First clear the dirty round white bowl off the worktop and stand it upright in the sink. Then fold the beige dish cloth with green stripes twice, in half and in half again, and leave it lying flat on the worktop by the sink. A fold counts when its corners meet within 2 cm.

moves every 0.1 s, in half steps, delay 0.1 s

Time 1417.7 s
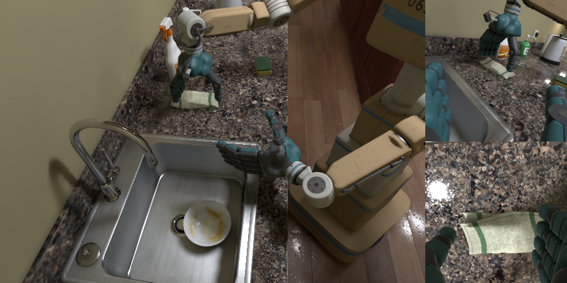C551 R471676456496600496402497522129t500421681i543575684m514575684r486575684l457575684e548619497 L515666391442511581578477558156t500597680i543407683m514407683r486407683l457407683e624621364

R507506471499476501500t500511500i500489500m500489500r500489500l500489500
R506510476499476501500t500511500i500489500m500489500r500489500l500489500
R506514481499476501500t500511500i500489500m500489500r500489500l500489500
R504514487499476504500t500511500i500489500m500489500r500489500l500489500
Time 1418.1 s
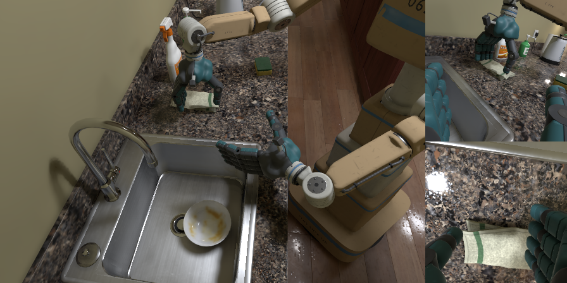C551 R471679450496600495400497503104t500433681i543562684m514562684r486562684l457562684e548620493 L515666391442511581578477558156t500597680i543407683m514407683r486407683l457407683e624621364

R504514493499478504500t500511500i500489500m500489500r500489500l500489500
R506514497499480501500t500511500i500496500m500496500r500496500l500496500
R504516498499488501500t500509500i500495500m500495500r500495500l500495500
R504516498t500504500i500496500m500496500r500496500l500496500
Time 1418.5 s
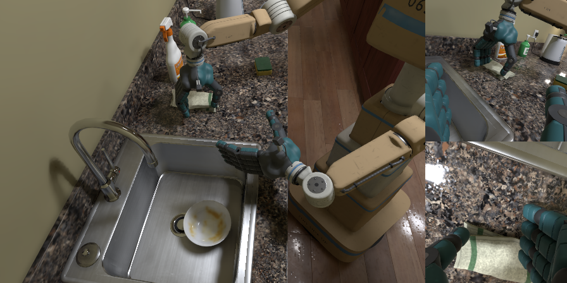C551 R471683448496600493401495486081t500445681i543552684m514552684r486552684l457552684e549622491 L515666391442511581578477558156t500597680i543407683m514407683r486407683l457407683e624621364

R506512500t500500499i500500499m500500499r500500499l500500499
R504506501t500505499i500498499m500498499r500498499l500498499
R504504501t500502500i500498500m500498500r500498500l500498500
R504504501t500503500i500498500m500498500r500498500l500498500
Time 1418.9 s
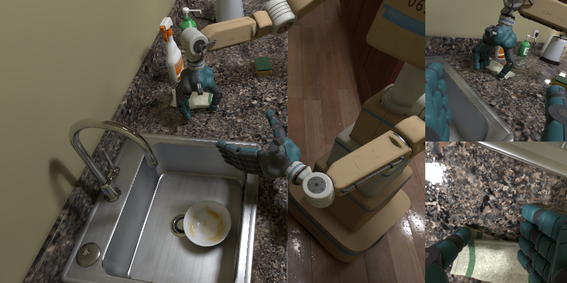C551 R471686448495600493401494487075t500448680i543549683m514549683r486549683l457549683e550622491 L515666391442511581578477558156t500597680i543407683m514407683r486407683l457407683e624621364

R504502501t500507499i500496500m500496500r500496500l500496500
R504500501t500501500i500499500m500499500r500499500l500499500
R504500501
R504502501i500501500m500501500r500501500l500501500
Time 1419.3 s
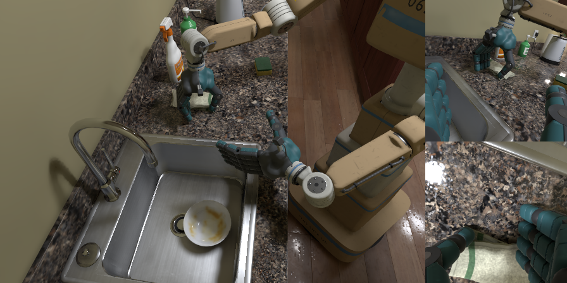C551 R472688449495600493401494487070t500451680i543547683m514547683r486547683l457547683e550623491 L515666391442511581578477558156t500597680i543407683m514407683r486407683l457407683e624621364

Rt500498500
hold
R506502500t500497500
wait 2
R504502501500502500500t500495500i500503500m500503500r500503500l500504500
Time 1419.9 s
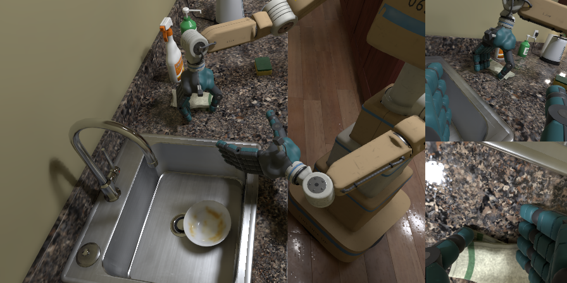C551 R471688449495600493401495487072t500450680i543547683m514547683r486547683l457547683e550623490 L515666391442511581578477558156t500597680i543407683m514407683r486407683l457407683e623621364

R500502503t500494501
R500502503500504500500t500492501i500504500m500504500r500504500l500507500
R500502503i500502500m500502500r500502500l500505500
R500502503500504500500t500491500i500504500m500504500r500504500l500508500
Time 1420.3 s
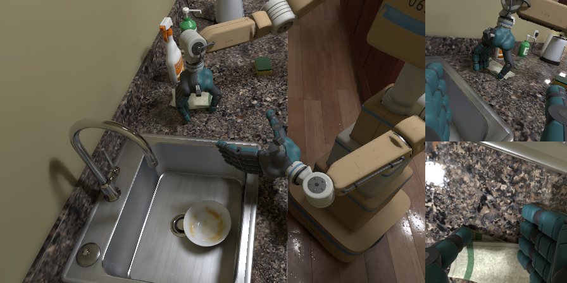C551 R470688449496600493401495489080t500446680i543551683m514551683r486551683l457551683e549621489 L515666391442511581578477558156t500597680i543407683m514407683r486407683l457407683e623621364

Rt500492500
R503502503500504503500t500490500i500505500m500505500r500505500l500510500
R503502503500504503500t500491500
Rt500492500l500508500
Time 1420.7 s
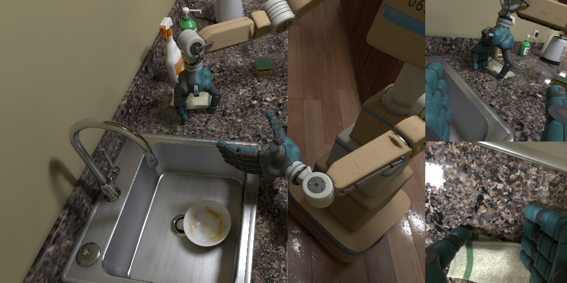C551 R469688449496600494400496491090t500440680i543556683m514556683r486556683l457556683e548621489 L515666391442511581578477558156t500597680i543407683m514407683r486407683l457407683e623621364

R504502501
Rt500497500i500499500m500499500r500499500l500503500
Rt500502500l500499500
Rt500503500
hold
Rl500499500
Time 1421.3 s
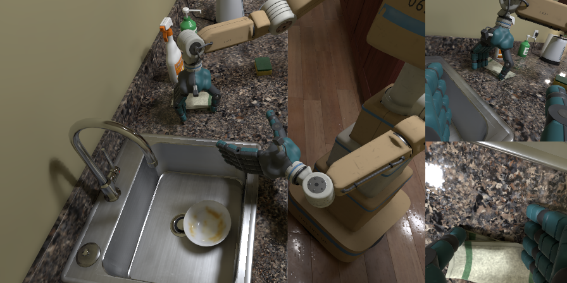C551 R469688449496600494400496491094t500437680i543557683m514557683r486557683l457557683e548620489 L515666391442511581578477558156t500597680i543407683m514407683r486407683l457407683e623621364

hold
R504500501500502500500t500503500i500499500m500499500r500499500
R503500503500502497500
R501502501t500502500i500500501m500500501r500500501
R500502500500502500500t500499500i500503500m500503500r500503500l500503500
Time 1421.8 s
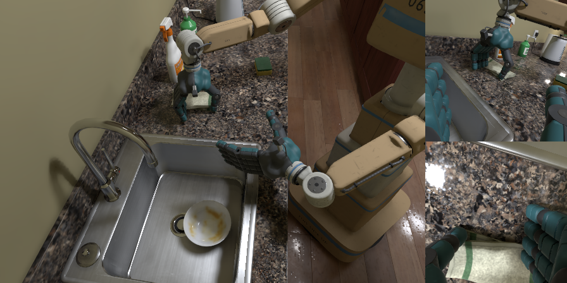C551 R469688449498600494400498492092t500439680i543556683m514556683r486556683l457556683e547619488 L515666391442511581578477558156t500597680i543407683m514407683r486407683l457407683e623621364

R500500500t500498500i500504500m500504500r500504500l500504500
R501500501500502500500l500504500
R501500501t500498500l500504500
hold
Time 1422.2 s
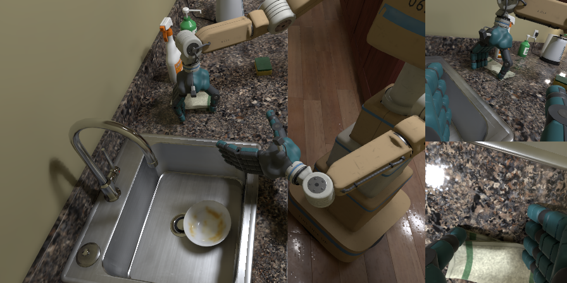C551 R468688449498600494400498493096t500438680i543559683m514559683r486559683l457559683e547619487 L515666391442511581578477558156t500597680i543407683m514407683r486407683l457407683e623621364

hold
R507494501498502509500
R507488501498502514500
R509484502498500511500
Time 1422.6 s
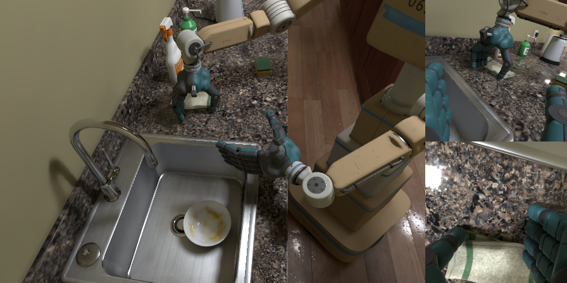C551 R468687449493600494400492494097t500437680i543560683m514560683r486560683l457560683e549622490 L515666391442511581578477558156t500597680i543407683m514407683r486407683l457407683e623621364

R506482500499500504500t500498501i500501500m500501500r500501500
R504478501l500501500
R501472501500502500500t500498500i500502500m500502500r500502500l500502500
R502472504501508499500t500494500i500506500m500506500r500506500l500506500
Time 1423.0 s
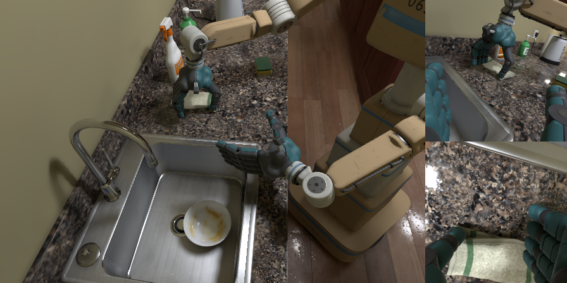C551 R469684449491599493401491494100t500435681i543561683m514561683r486561683l457561683e550622492 L515666391442511581578477558156t500597680i543407683m514407683r486407683l457407683e624621364

R502472507501514496500t500498500i500503500m500503500r500503500l500503500
R502472513501516496500t500493500i500508500m500508500r500508500l500508500
R501472520501518496500t500497500i500503500m500503500r500503500l500503500
R498474526501518496500t500492500i500507500m500507500r500507500l500507500
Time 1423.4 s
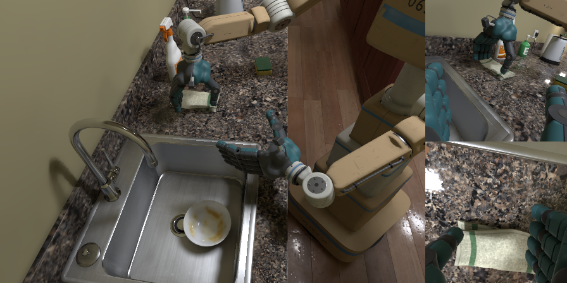C551 R468679452493600495400493506111t500431681i543567683m514567683r486567683l457567683e547619493 L515666391442511581578477558156t500597680i543407683m514407683r486407683l457407683e624621364

R498476531501518496500t500497500i500502500m500502500r500502500l500502500
R499480534501516496500t500492500i500507500m500507500r500507500l500507500
R499484534501514496500t500497500i500503500m500503500r500503500l500503500
R500488527501510496500t500492500i500508500m500508500r500508500l500508500
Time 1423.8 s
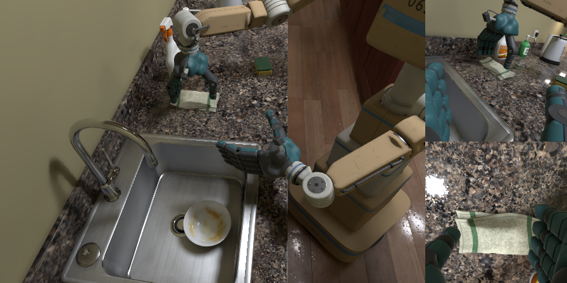C551 R467675458496600497402496517120t500426681i543572684m514572684r486572684l457572684e546617496 L515666391442511581578477558156t500597680i543407683m514407683r486407683l457407683e624621364

R499490521501506499500t500488499i500511500m500511500r500511500l500511500
Rt500487499
Rt500489500i500509500m500509500r500509500l500509500
hold
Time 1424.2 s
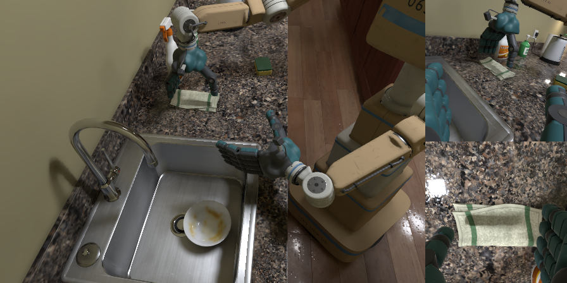C551 R466675462497600497402498521142t500415680i543583684m514583684r486583684l457583684e545615498 L515666391442511581578477558156t500597680i543407683m514407683r486407683l457407683e624621364

Rt500497500
Rt500502500i500498500m500498500r500498500l500498500
R501498501t500504501i500498500m500498500r500498500l500498500
R499500501t500501500
R494500500t500504500i500496500m500496500r500496500l500496500
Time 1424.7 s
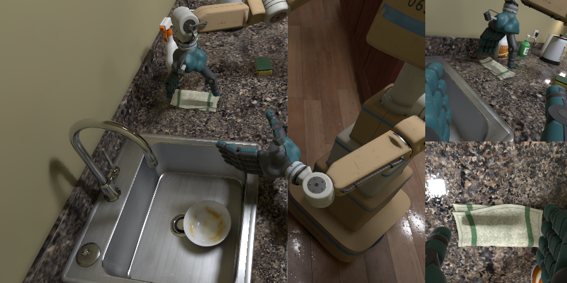C551 R466675462497600498402498521146t500412681i543584684m514584684r486584684l457584684e545615497 L515666391442511581578477558156t500597680i543407683m514407683r486407683l457407683e624621364

R492502500t500506500i500493500m500493500r500493500l500493500
R490504502503498500500t500511500i500489500m500489500r500489500l500489500
R489506503t500510500i500489500m500489500r500489500l500489500
R490506502t500510500i500489500m500489500r500489500l500489500
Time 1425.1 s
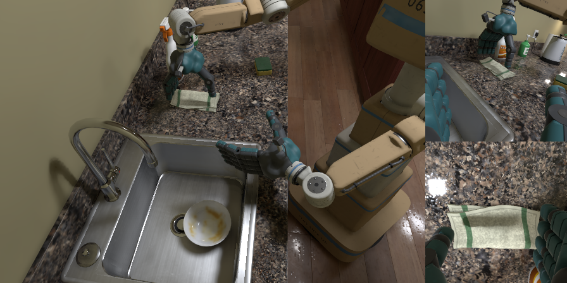C551 R463676462498600498402498520134t500418681i543577684m514577684r486577684l457577684e543613494 L515666391442511581578477558156t500597680i543407683m514407683r486407683l457407683e624621364

R493506502501498501500t500510499i500489500m500489500r500489500l500489500
R494506503503498500500t500509499i500489500m500489500r500489500l500489500
R499508501t500510500i500489500m500489500r500489500l500489500
R503508500501498501500t500511500i500489500m500489500r500489500l500489500
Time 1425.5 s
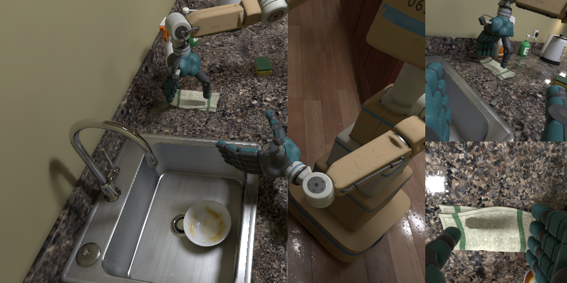C551 R461679463498600499402499519109t500429681i543564684m514564684r486564684l457564684e541611490 L515666391442511581578477558156t500597680i543407683m514407683r486407683l457407683e624622364

R503510500t500511500i500489500m500489500r500489500l500489500
R506512500t500511500i500489500m500489500r500489500l500489500
R507512498500500500500t500511500i500488500m500488500r500488500l500488500
R507510498t500511500i500495500m500495500r500495500l500495500
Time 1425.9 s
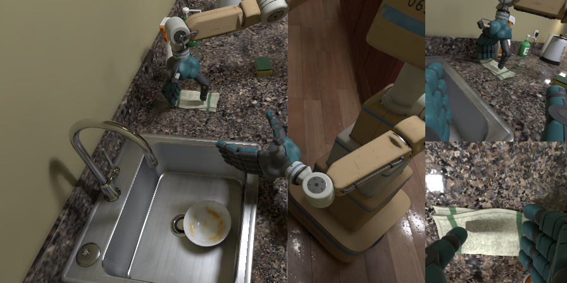C551 R460682463498600500402498518085t500440681i543551684m514551684r486551684l457551684e541610488 L515666391442511581578477558156t500597680i543407683m514407683r486407683l457407683e624622364

R506506500t500511500i500495500m500495500r500495500l500495500
R506504503t500503499
R507502504t500508499i500493499m500493499r500493499l500493499
R507498501t500504500i500498500m500498500r500498500l500498500
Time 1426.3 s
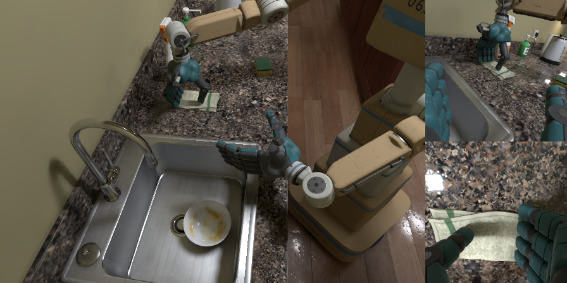C551 R460686463499600500402499518068t500450681i543544684m514544684r486544684l457544684e541610487 L515666391442511581578477558156t500597680i543407683m514407683r486407683l457407683e624621364

Rt500505499i500498499m500498499r500498499l500498499
R507496501t500502500i500501500m500501500r500501500l500501500
R507500501i500501500m500501500r500501500l500501500
R507504501
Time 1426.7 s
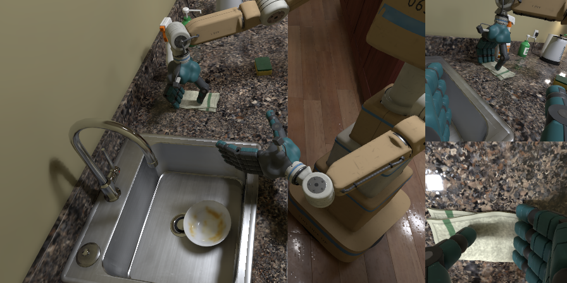C551 R460686463499600500402499518061t500454680i543541683m514541683r486541683l457541683e541610487 L515666391442511581578477558156t500597680i543407683m514407683r486407683l457407683e624621364

R507504501
R507502501
R507500501r500501500l500501500
R507502501m500501500
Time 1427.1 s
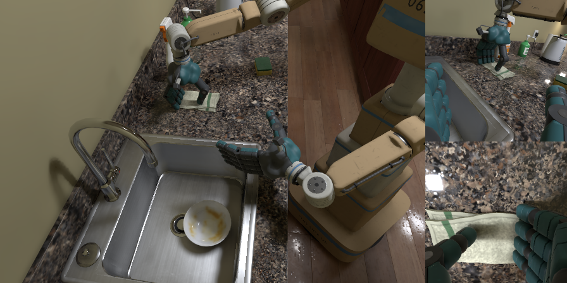C551 R460688463499600500402499518061t500454680i543541683m514541683r486541683l457541683e541610486 L515666391442511581578477558156t500597680i543407683m514407683r486407683l457407683e624621364

R507504501
hold
hold
Rt500501501m500502500r500502500l500502500
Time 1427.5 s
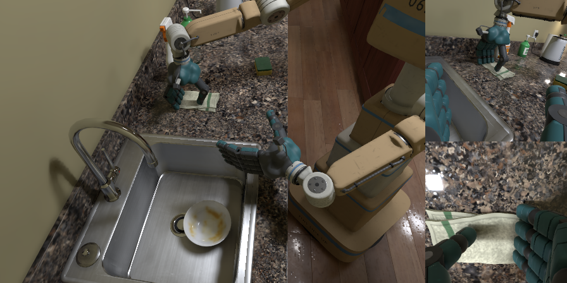C551 R460688463499600500402499518062t500454680i543542683m514542683r486542683l457542683e540609485 L515666391442511581578477558156t500597680i543407683m514407683r486407683l457407683e623621364

hold
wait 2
Re497502492 L509490502e503512500
Re498514496 Le512532505
Rt500501500e497520497 Le512540505
